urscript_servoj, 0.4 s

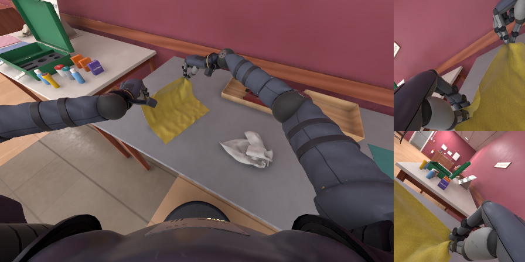R joints 78 11 -72 45 117 -38 -52, 740 54 147, 23 43 -87, 41 77 49, 0, tips 15 37 126, 24 50 126, 8 49 126, -10 43 56, -22 42 51. L joints 90 61 -102 127 16 -66 89, 576 224 148, 49 2 -87, -87 -2 -49, 0, tips 15 -37 126, 25 -51 126, 8 -52 127, -10 -43 56, -22 -42 51. Torso joints 623. Base. Head 0 54. Camera 123 0 524, 58 0 -81, 0 -100 0
servoj([1.3597, 0.1850, -1.2628, 0.7861, 2.0416, -0.6714, -0.9064]) # right
rq_move(255) # right
set_thumb([0.015, 0.037, 0.126]) # right
set_index([0.024, 0.050, 0.126]) # right
set_middle([0.008, 0.049, 0.126]) # right
set_ring([-0.010, 0.043, 0.056]) # right
set_little([-0.022, 0.042, 0.051]) # right
servoj([1.5766, 1.0680, -1.7730, 2.2091, 0.2718, -1.1498, 1.5580]) # left
rq_move(255) # left
set_thumb([0.015, -0.037, 0.126]) # left
set_index([0.025, -0.051, 0.126]) # left
set_middle([0.008, -0.052, 0.127]) # left
set_ring([-0.010, -0.043, 0.056]) # left
set_little([-0.022, -0.042, 0.051]) # left
set_torso([0.623])
set_base([0.000, 0.000, 0.0000])
set_head([-0.0006, 0.9495])

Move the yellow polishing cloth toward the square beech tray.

servoj([1.3537, 0.1475, -1.2657, 0.7310, 2.0319, -0.6841, -0.9246]) # right
set_thumb([0.016, 0.054, 0.121]) # right
set_index([0.022, 0.045, 0.124]) # right
set_middle([0.006, 0.042, 0.123]) # right
set_ring([-0.011, 0.043, 0.056]) # right
set_little([-0.021, 0.041, 0.051]) # right
servoj([1.5517, 1.0746, -1.7792, 2.1802, 0.2662, -1.1154, 1.5536]) # left
set_thumb([0.016, -0.054, 0.120]) # left
set_index([0.022, -0.043, 0.123]) # left
set_middle([0.006, -0.043, 0.122]) # left
set_ring([-0.011, -0.043, 0.056]) # left
